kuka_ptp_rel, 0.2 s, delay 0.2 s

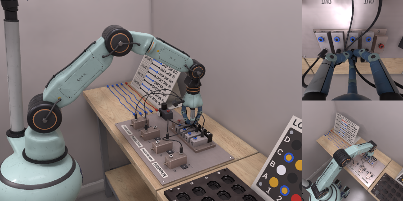R joints 18 36 77 3 58 -70, 547 -178 77, 0 0 -100, 64 77 0, 5, tips 0 -8 146, 10 5 147, -11 5 147. Torso joints 255. Camera -279 -1015 755, 53 73 -44, 81 -59 -2

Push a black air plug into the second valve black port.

GRIP(27.5)
